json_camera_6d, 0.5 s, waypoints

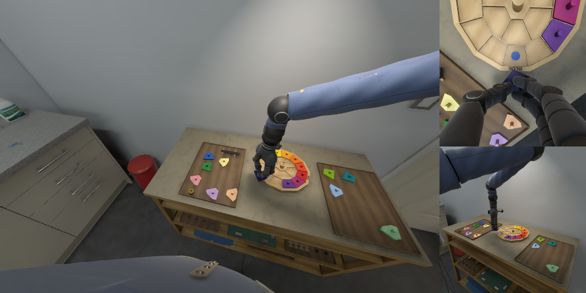R 208 126 747, 0 71 70, 46 62 -63, 0, tips 0 -9 177, 15 9 178, -15 8 178. Base. Camera 707, 0 -71 -70
{"arm": {"position": [0.208, 0.126, 0.747], "rotation": [0.890, -0.321, 0.325, 0.457, 0.624, -0.634], "gripper": 0.000, "thumb": [0.000, -0.009, 0.177], "index": [0.015, 0.009, 0.178], "middle": [-0.015, 0.008, 0.178]}, "base": [0.000, 0.000, 0.000]}

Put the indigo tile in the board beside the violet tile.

{"arm": {"position": [0.250, 0.130, 0.742], "rotation": [0.614, -0.554, 0.562, 0.789, 0.434, -0.434], "gripper": 0.000, "thumb": [0.000, -0.005, 0.175], "index": [0.015, 0.005, 0.176], "middle": [-0.015, 0.004, 0.177]}, "base": [0.000, 0.000, 0.000]}
